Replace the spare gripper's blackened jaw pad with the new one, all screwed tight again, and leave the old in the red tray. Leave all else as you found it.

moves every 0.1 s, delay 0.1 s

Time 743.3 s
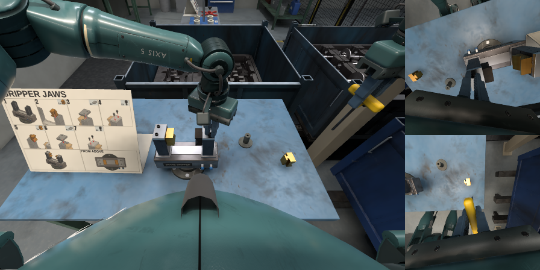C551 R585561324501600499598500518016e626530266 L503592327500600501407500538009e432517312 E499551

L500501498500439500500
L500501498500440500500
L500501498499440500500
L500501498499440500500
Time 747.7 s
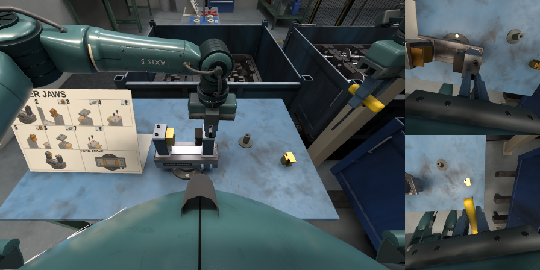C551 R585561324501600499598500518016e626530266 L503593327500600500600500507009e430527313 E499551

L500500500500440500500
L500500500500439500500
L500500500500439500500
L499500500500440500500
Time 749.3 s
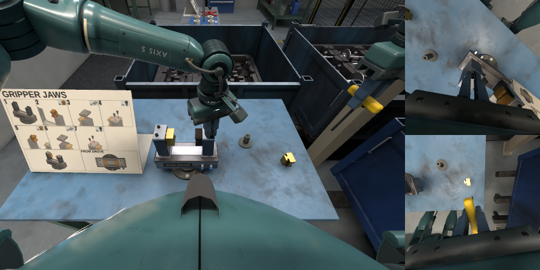C551 R585562324501600499598500518016e626530266 L503593328500600500413500451009e433514311 E499551

L501501499499440500500
L501501499499439500500
L501501499500443500500
L501501499500465500500
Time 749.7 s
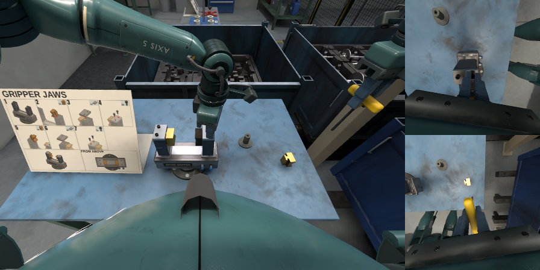C551 R585561324501600499598499518016e626530266 L503593328500600500484500401009e436509310 E499551

L501501499500487500500
hold
hold
L501501499500526500514
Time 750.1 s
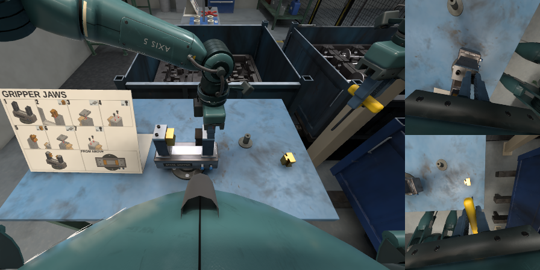C551 R585562324501600499598500518016e626530266 L503593328499600500506500400009e437507309 E499551

L501501499499551500507
L501501500500561500500
L500500500500561499500
L500499500500560500500
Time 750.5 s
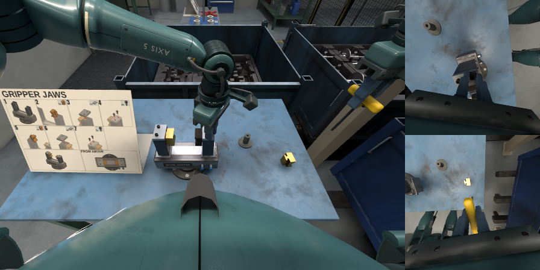C551 R585562324501600499598500518016e626530266 L503593327500600500440500420016e435511310 E499551

L500500500500560500500
L500500500500561500500e496507502
L499500500500561500500
L499500500500560500500
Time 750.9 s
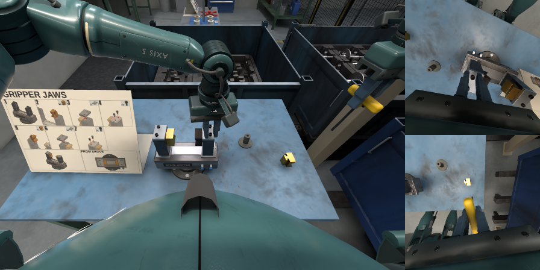C551 R585562324501600499598500518016e626531266 L503593327500600500400500498016e433516311 E499551

L500501500500560500500
L500501500500561500500
L500501500500561500500
L499500500500560500500
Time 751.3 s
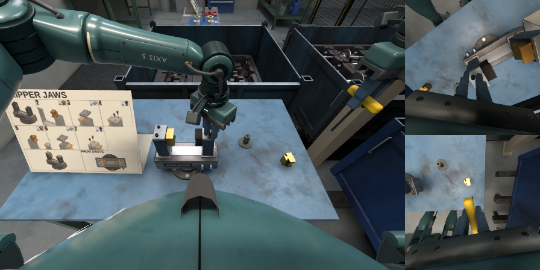C551 R585562324501600499598500518016e626530266 L503593327500600500436500577016e432520312 E499551

L499500500500560500500
L499500500500560500500e498504500
L500500500500561500500e499504500
L501500501500561500500e499505501
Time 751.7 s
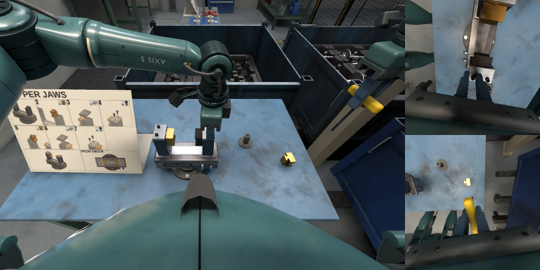C551 R585561324501600499598500518016e626530266 L502593327500600500519500598016e430523313 E499551

L500500501499560500500e499506501
L500500501499560500500e499505501
L500501500500561500500
L500500500500561500500
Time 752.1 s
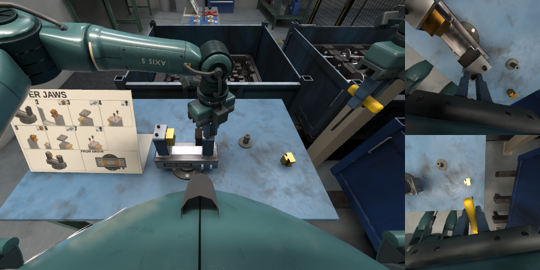C551 R585562324501600499598500518016e626531266 L503594327500600499589500546016e430526313 E499551

L500501500500560500500
L500500500500560500500
L500500500500561500500
L500501500500561500500
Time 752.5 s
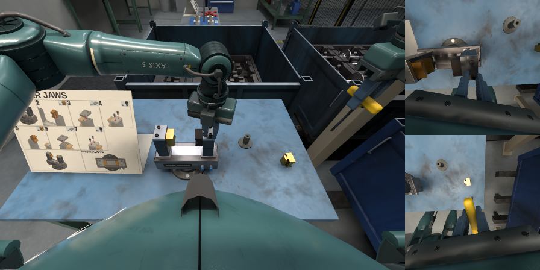C551 R585562324501600499598500518016e626531266 L502594328500600500592500460016e430528313 E499551

L501500499500552500484
L501500499500511500500
L500499499500466500500e501494499
L500499499500444500500
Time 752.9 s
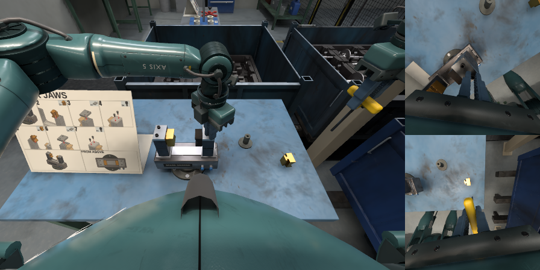C551 R585562324501600499598500518016e626530265 L503594328500600500568500427009e430530314 E499551

L500499500500439500500
L500499500500439500500
L500499500500439500500
L499499500500440500500
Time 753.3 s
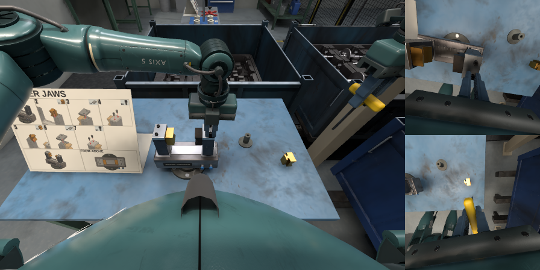C551 R585561324501600500598500518016e626530266 L503593327500600500600500507008e430526313 E499551

L499499500500440500500e501492499
L499499500500439500500
L499499500500439500500
L499499499500439500500
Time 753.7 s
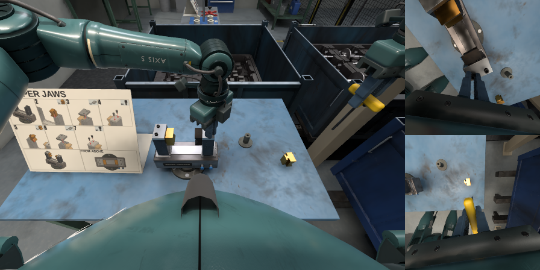C551 R585561324501600499598500518016e626530266 L503593327500600500557500582008e430524313 E499551

L499499499500440501500
L498499499500440501500
L498500499500440500500e501491499
L499500499500439500500e502490499
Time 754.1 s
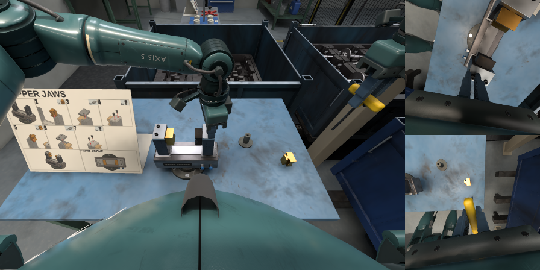C551 R585561324501600499598500518016e626530266 L503593327500600500472500596008e431522313 E499551

L499500498500439501500e503490498
L499499498499440501500e503492498
L499499498499440500500e503491498
L499499498500439500500
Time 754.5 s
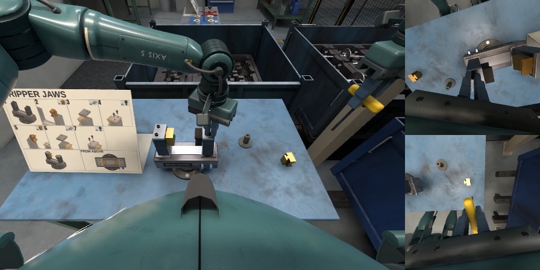C551 R585561324501600499598500518016e626530265 L503593327500600500407500538008e432518312 E499551

L499500498500439500500
L500500498499440500500
L500500498499440500500
L500500498499440500500
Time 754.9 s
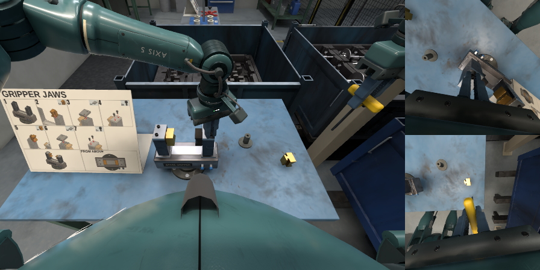C551 R585561324501600499598500518016e626530266 L503593328500600500413500451008e433515311 E499551

L500500498499440500500
L500500498499440500500e508486496
L500500498500444501500
L500500499500464501500
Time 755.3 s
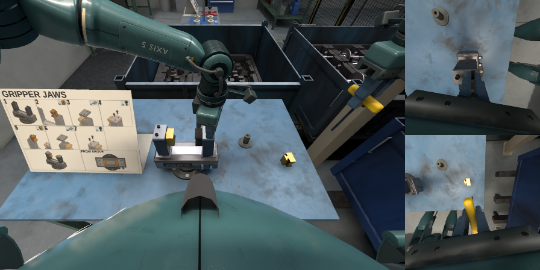C551 R585562324501600499598500518016e626530266 L503593328500600500493500400008e436508309 E499551

hold
L500500499499498499500
hold
L500500499500500500500
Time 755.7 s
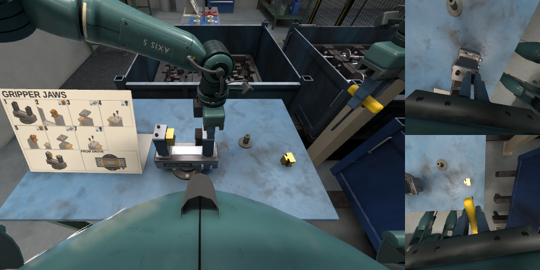C551 R585562324501600499598500518016e626530266 L503593328500600500505500400008e436508309 E499551

hold
hold
L500498499500500500514
L500495498500500500509
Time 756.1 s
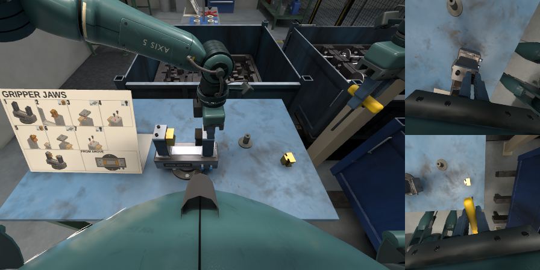C551 R585562324501600499598500518016e626530266 L503593328500600500505500400008e436507309 E499551

L500490499
L500488501500503500540
L500491502500513500540
L500496501500525500540
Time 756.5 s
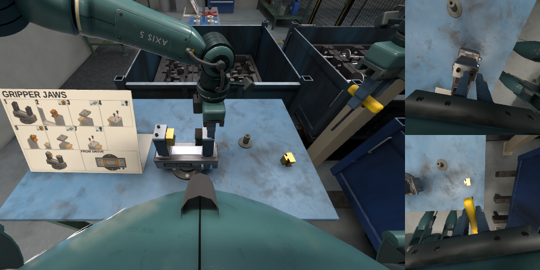C551 R585562324501600499598500518016e626530266 L503589327500600500501500400017e436506308 E499551

L499499502500538500540
L499500502500547500540
L499499503500552500540
L499499503500554500540
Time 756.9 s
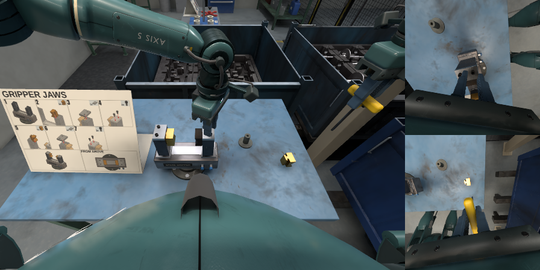C551 R585562324501600499598500518016e626530266 L503589328500600500445500416027e434509309 E499551

L499499503500555500538
L499500502500556500500
L499500502500555500500
L499500502500555500500
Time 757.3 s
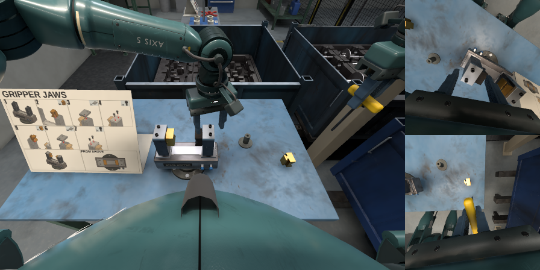C551 R585562324501600499598500518016e626530266 L502588329500600500401500483063e432514311 E499551

L500499503500555500500
L500499503500555500500
L499499503500555500500e498505501
L499500502500555500500e498504501
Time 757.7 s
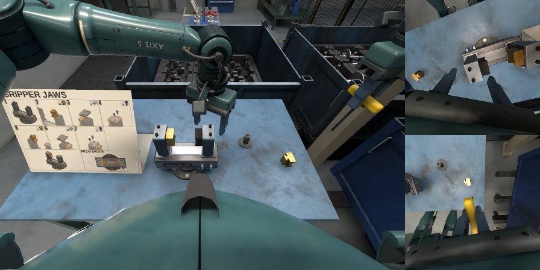C551 R585562324501600499598500518016e626530266 L502588330500600500420500560069e431518312 E499551

L499499502500553500500
L499499501500548500500
L499500501500538500500
L499500501500527500500
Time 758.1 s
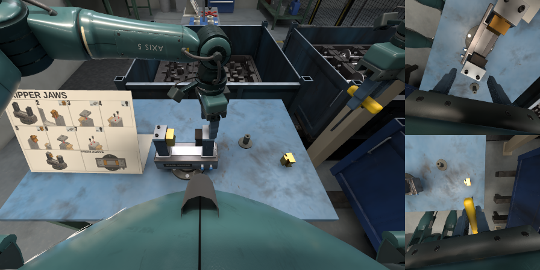C551 R585562324501600499598500518016e626530266 L501588331500600500482500598069e430521312 E499551

L500502501500514500500
L500503501500505500500
L500503500
L500502500
